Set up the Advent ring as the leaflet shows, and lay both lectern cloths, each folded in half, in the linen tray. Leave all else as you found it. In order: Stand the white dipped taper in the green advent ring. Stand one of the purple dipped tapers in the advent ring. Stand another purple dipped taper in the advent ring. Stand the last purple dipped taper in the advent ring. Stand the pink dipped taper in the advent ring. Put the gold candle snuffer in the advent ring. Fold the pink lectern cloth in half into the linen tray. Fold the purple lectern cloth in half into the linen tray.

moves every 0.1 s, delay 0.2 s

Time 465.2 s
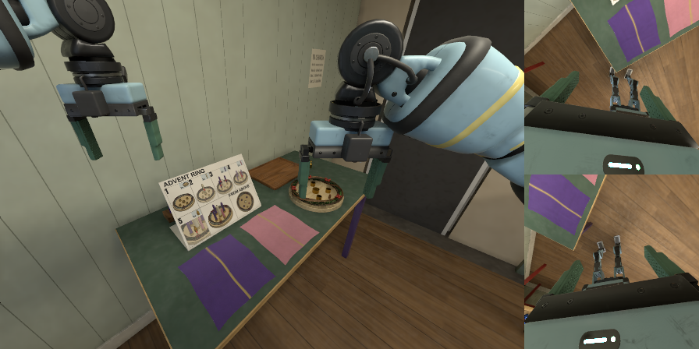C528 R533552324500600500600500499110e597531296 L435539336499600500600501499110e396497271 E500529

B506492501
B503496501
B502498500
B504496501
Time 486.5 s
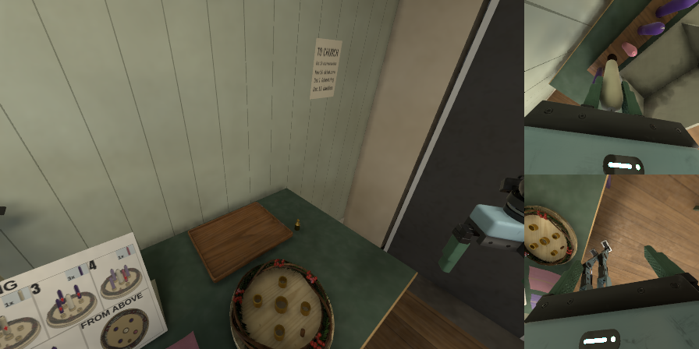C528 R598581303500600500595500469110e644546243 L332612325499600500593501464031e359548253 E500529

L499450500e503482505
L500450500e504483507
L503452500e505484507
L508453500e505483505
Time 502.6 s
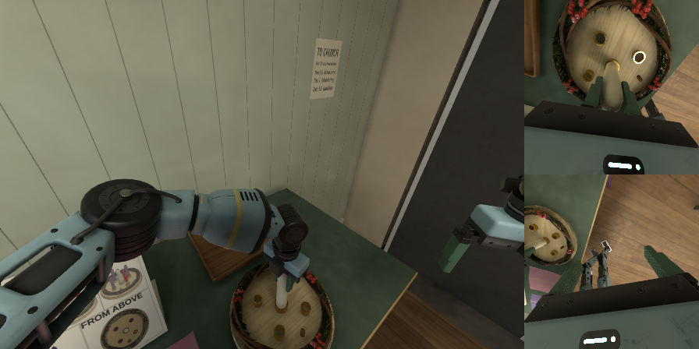C528 R598581303500600500595500469110e644546243 L515633332499600500572501430031e448551307 E500529

L501503498
L501503498
L501503497
L501503496
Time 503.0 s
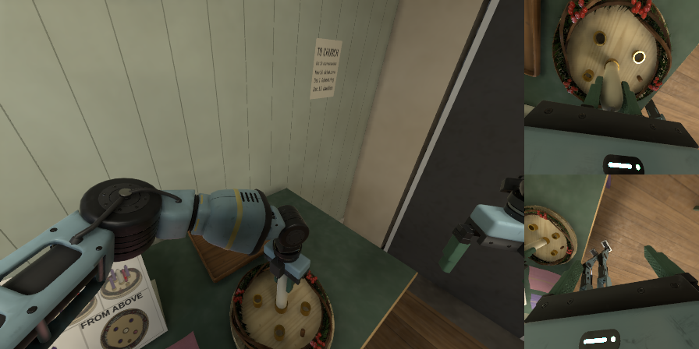C528 R598581303500600500595500469110e644546243 L515633331499600501572502430031e448551307 E500529

L501503496
L499503496
hold
L499503496
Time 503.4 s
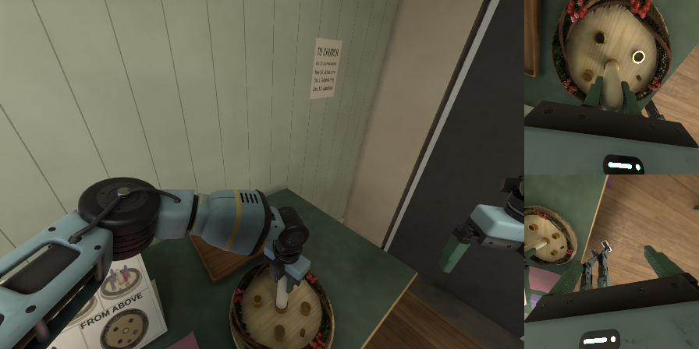C528 R598581303500600500595500469110e644546243 L515633331499600502572502431031e448550307 E500529

L498504496
L497504496
hold
L497504497
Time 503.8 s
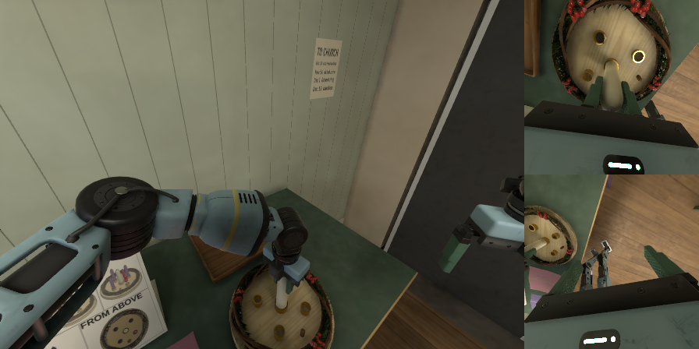C528 R598581303500600500595500469110e644546243 L515633331500600502572502431031e446550307 E500529

L496504498
L496504499
L496504500
hold
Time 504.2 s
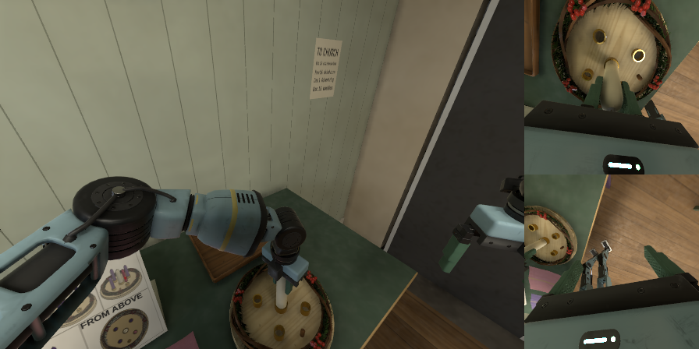C528 R598581303500600500595500469110e644546243 L514633330501600502572501430031e445550307 E500529

L496504501
L497504502
L497503503
L498504503
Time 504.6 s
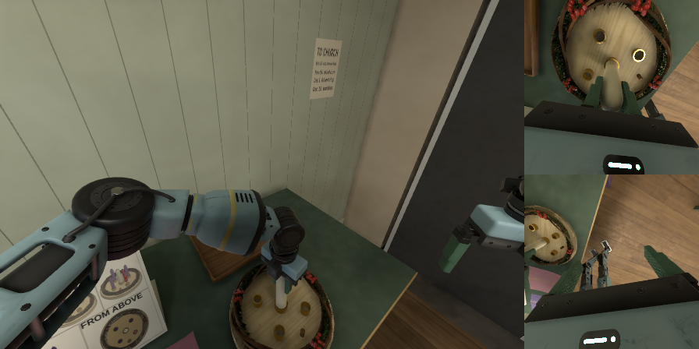C528 R598581303500600500595500469110e644546243 L514633331501600501572500430031e445550307 E500529

L499503503
L500503503
L500503502
hold
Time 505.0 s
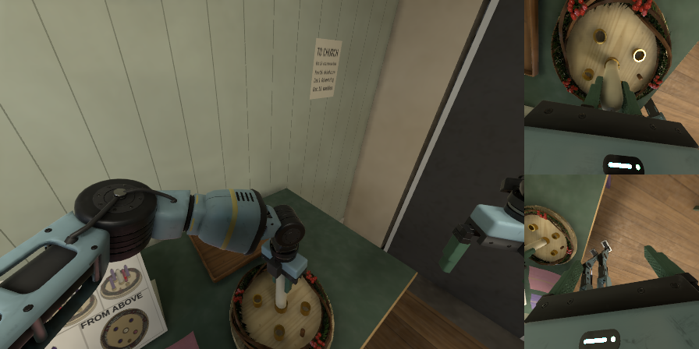C528 R598581303500600500595500469110e644546243 L514633331500600499572499430031e446551307 E500529

L500503501
L501503501501502500500
hold
L500503501501499500500
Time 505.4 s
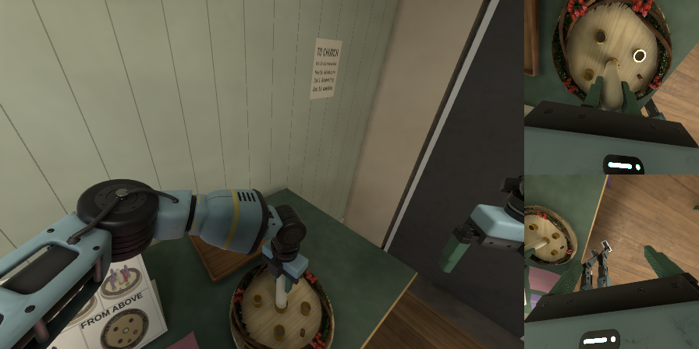C528 R598581303500600500595500469110e644546243 L514633331499600499572500430031e447551307 E500529

L500503501501497500500
L500503500
L500503500501500499500
L499503500501503499500
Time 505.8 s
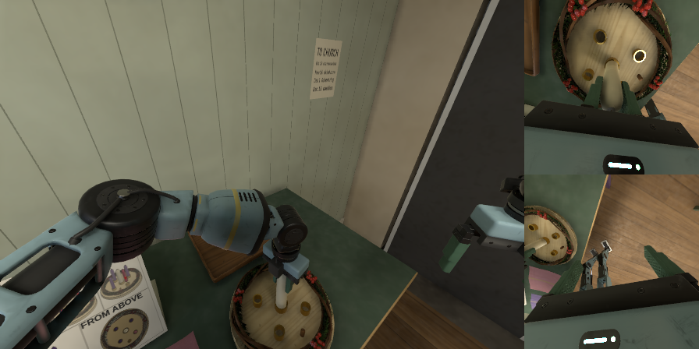C528 R598581303500600500595500469110e644546243 L514633331499600500572501431031e447551307 E500529

hold
L500503500500500500500
L500503501500497500500
hold
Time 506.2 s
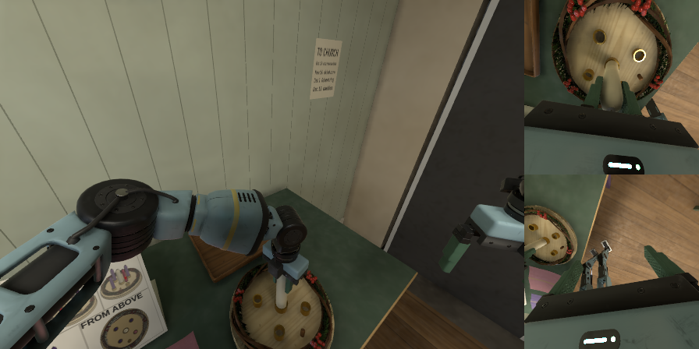C528 R598581303500600500595500469110e644546243 L514633331499600500571501430031e447551307 E500529

hold
L500503500501502500500
L500504501501504500500
L500503501500502500500
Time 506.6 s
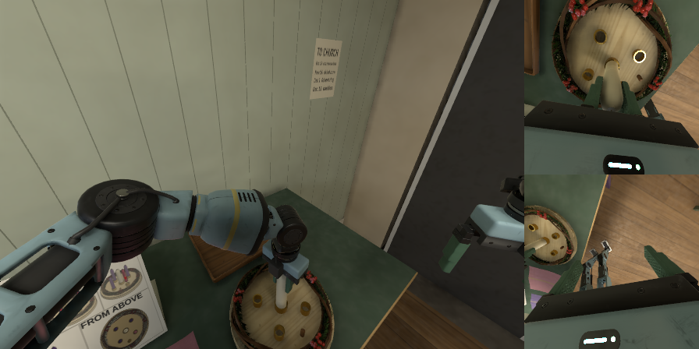C528 R598581303500600500595500469110e644546243 L514633331499600500573501431031e447551307 E500529

L499503501500498500500
L500503501501496500500
L500503501501498500500
L500503500501502500500
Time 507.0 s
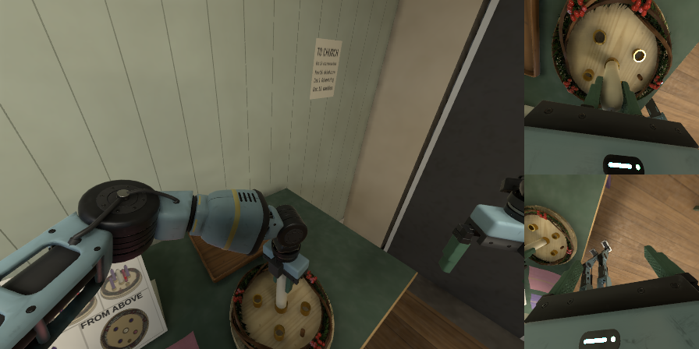C528 R598581303500600500595500469110e644546243 L514633331499600500572501430031e447551307 E500529

L500503500501504499500
L500503500
L500503500500499500500
L500503499500496500500
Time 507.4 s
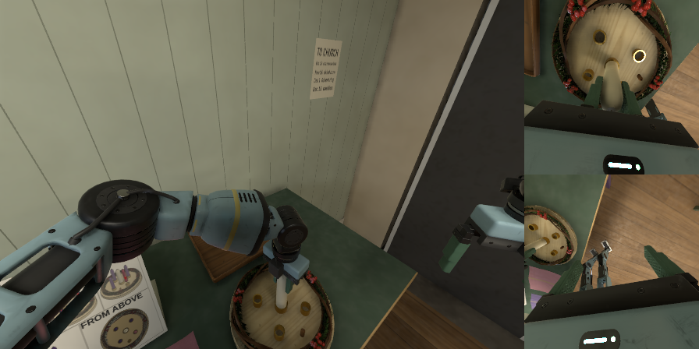C528 R598581303500600500595500469110e644546243 L515633331499600500571501429031e447551307 E500529

hold
L499504499500501500500
L498503499500504500500
L498503500
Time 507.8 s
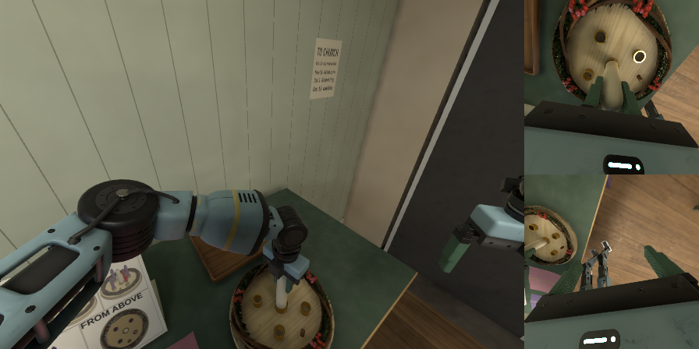C528 R598581303500600500595500469110e644546243 L515633331499600501573501432031e447551307 E500529

L498504501499499500500
L498503501500497500500
L498503501500497500500
L498504501500500501500
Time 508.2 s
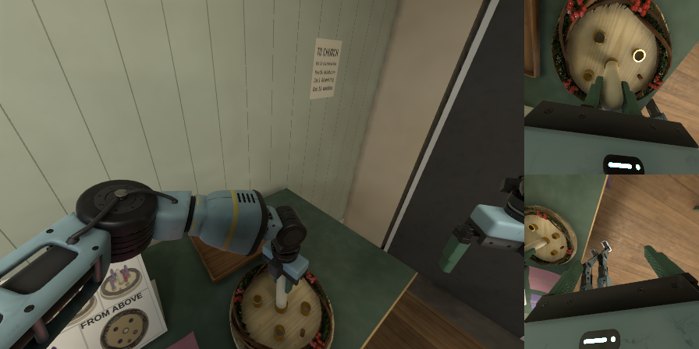C528 R598581303500600500595500469110e644546243 L514633331500600500571500430031e446552307 E500529

L499504502500503501500
L500503502
hold
L500504501501498500500
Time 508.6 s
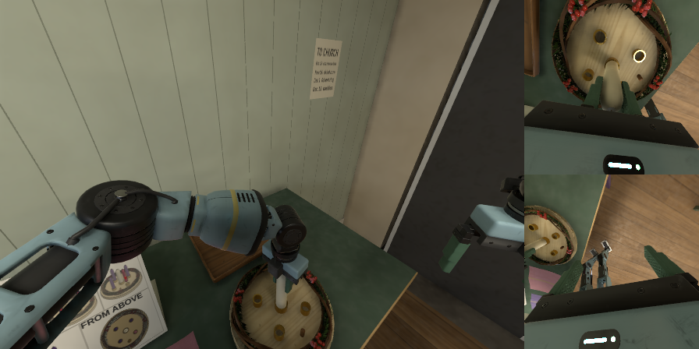C528 R598581303500600500595500469110e644546243 L514633331500600500571500430031e446552307 E500529

L500503501501497500500
L501503500
L501504500501502500500
L501504500501504499500
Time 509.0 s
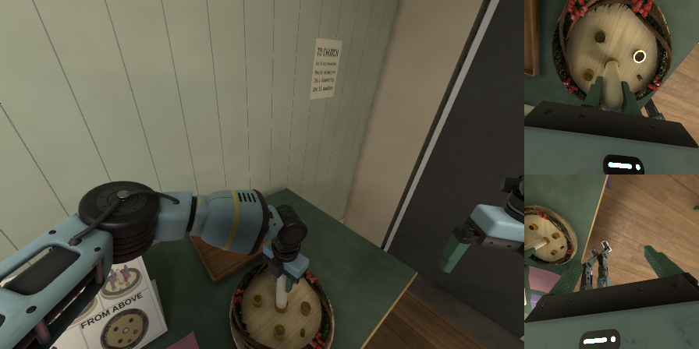C528 R598581303500600500595500469110e644546243 L515633331499600500573500431031e447552307 E500529

L500503499501502499500
L500503498501498499500
L500504499500496499500
L500504499
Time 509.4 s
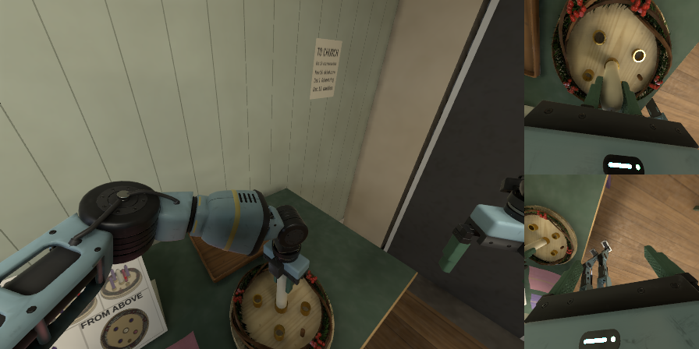C528 R598581303500600500595500469110e644546243 L515633331499600501571501429031e447552307 E500529

L500503498499501500500
L499503498500504500500
hold
L497503499499499500500
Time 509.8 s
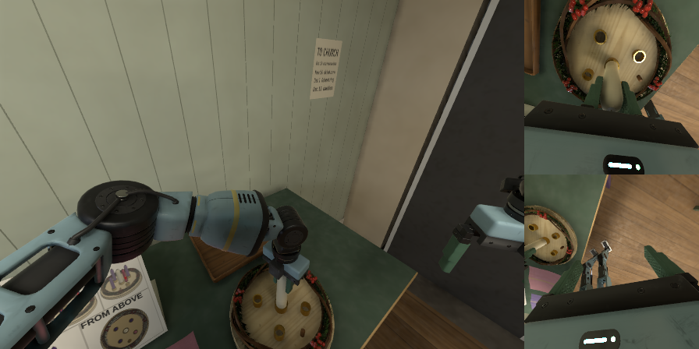C528 R598581303500600500595500469110e644546243 L515633331499600501572501431031e447552307 E500529

L497504500499497500500
hold
L497504500499500501500
L497503501499502501500
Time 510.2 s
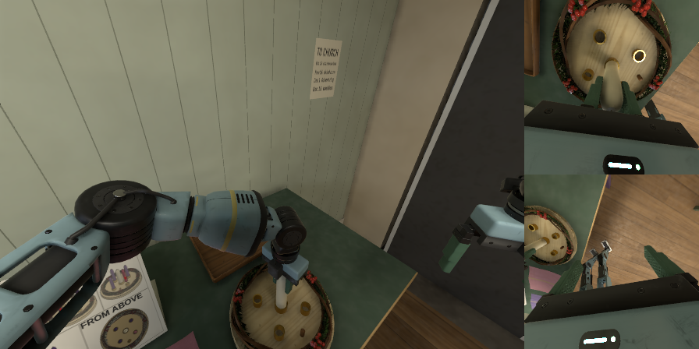C528 R598581303500600500595500469110e644546243 L514633331500600501572501431031e445552307 E500529

L498504501500503501500
L498504501500500501500
L498504502500497501500
L498503502500497501500
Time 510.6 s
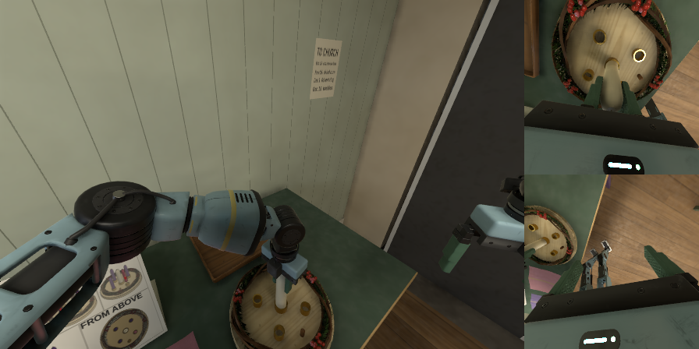C528 R598581303500600500595500469110e644546243 L514633331500600500571500429031e445552307 E500529

L499503503501499501500
L499504502501502501500
L499504503501503501500
L500503503
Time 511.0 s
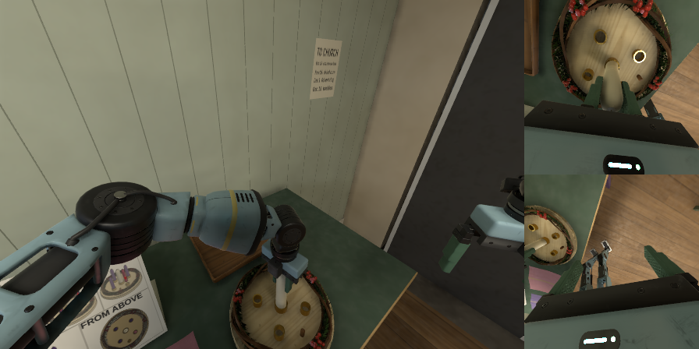C528 R598581303500600500595500469110e644546243 L514633331500600500573500431031e446552307 E500529

L500503502501498500500
L500503502502496500500
L501503502
L501503502501502500500
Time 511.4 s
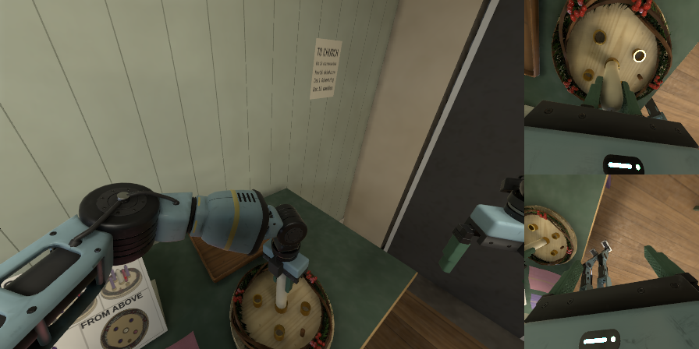C528 R598581303500600500595500469110e644546243 L514633332499600499572500430031e447553307 E500529

L501503501501504499500
L501503500
L502503500501499499500
L502503499501497499500
